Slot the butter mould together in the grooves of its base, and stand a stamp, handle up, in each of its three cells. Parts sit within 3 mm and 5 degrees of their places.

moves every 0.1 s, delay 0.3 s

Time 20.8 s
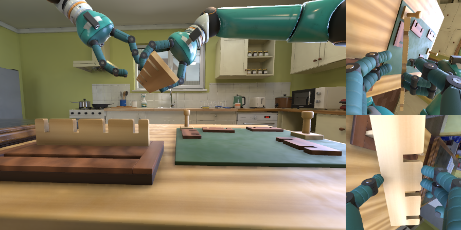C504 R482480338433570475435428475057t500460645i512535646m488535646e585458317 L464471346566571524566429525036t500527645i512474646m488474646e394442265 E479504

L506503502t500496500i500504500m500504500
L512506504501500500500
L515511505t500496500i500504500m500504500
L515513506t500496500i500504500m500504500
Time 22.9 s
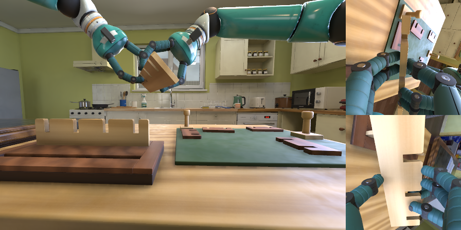C504 R482480338433570475435428475058t500460645i512535646m488535646e585458317 L472478349566571525566429524004t500510645i512489646m488489646e398445269 E479504

R514491506500501498500t500496500i500504500m500503500 Lt500472482
R528486513500502496500t500489500i500513500m500513500 L498500498499498500500
R538495522499505489500t500482500i500520500m500520500 L492498490493493503500e498484492
R544511529499508483500t500476500i500526500m500526500 L484495480486488507500e498474487
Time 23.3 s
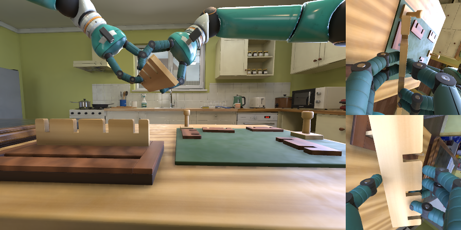C504 R482480337433570475435428475063t500458645i512538646m488538646e585458317 L472478348566571525566429524003t500510644i512489646m488489646e397445268 E479504

R544521531500510480500t500477500i500522500m500522500 L477493472481483510500
R542524532501511479500t500486500i500514500m500514500e497492500 L474496468479480512500
R540525533501511478500t500493500i500509499m500509499 L473500467479478512500
R540526533502512479500t500497500i500505500 L473504467481477513500
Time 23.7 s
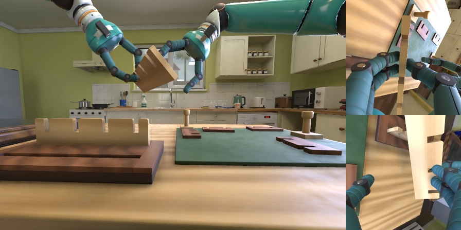C504 R497479346442579479423439481099t500440645i512557647m488557647e588454315 L468477344560576524567436537003t500510644i512489646m488489646e396439265 E479504

R539528532503512479500t500499500m500503500 L474509467482476514500
R539529531504512480500 L477513467484475515500
R538531530504512481500 L476518466486474515500
R537533528505511482500e494504504 L476524465487475516500
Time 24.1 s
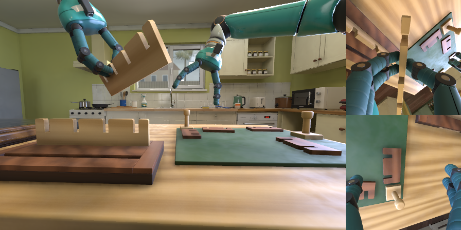C504 R516490361466593488406465495126t500425645i512573646m488573646e586453315 L456478330539591515558463573003t500510644i512489646m488489646e395428257 E479504

R528535521504509486500e496505503 L475530466489475516500e499494493
R517532514503506491500 L476534470491476516500e498499497
R508521507 L482537479494483511500e499504502
R502506503 L491535489497491506500
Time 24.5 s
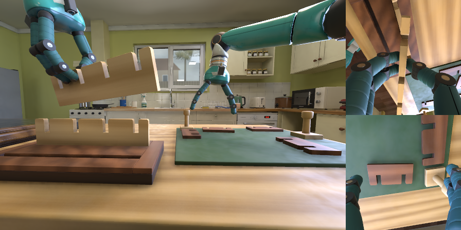C504 R533504373492600496401492510126t500425645i512574647m488574647e584455317 L445486315514599505530491595003t500510644i512489646m488489646e395421250 E479504

R500500501501500499500 L497523495
R499499500
L501500501500500500500
hold
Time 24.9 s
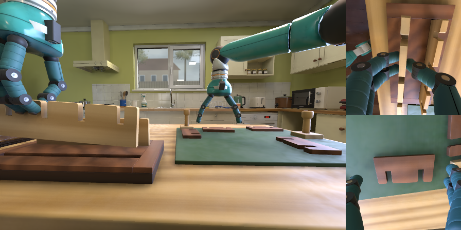C504 R538512377500600499401500516126t500425645i512574647m488574647e583457318 L437501305497600497505503600003t500510644i512489646m488489646e394422251 E479504

L500500500
R500501500500500501500
R501505500 L500502500499499498500
R502510500500500501500 L500504501497498497500
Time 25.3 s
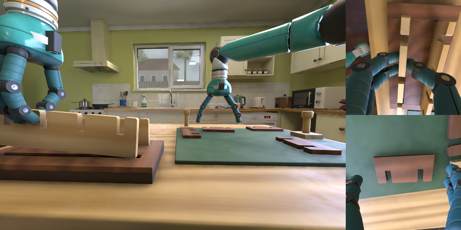C504 R538512378500600500401500516126t500425645i512574647m488574647e583457318 L437503305496600497505504600003t500510644i512489646m488489646e394422251 E479504

R501514501 L499506501
R500514501 L500506501
R499512500 L502504500
R499509500 L504502500
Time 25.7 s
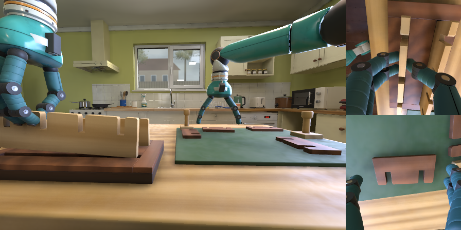C504 R538514378499600500401499516126t500425645i512574647m488574647e584458318 L436504305498600495503505600003t500510644i512489646m488489646e394423252 E479504

R500507500 L502503500500500499500
R500505500 L500504500500500498500
R500503500 L498505500500500497500
L498505500
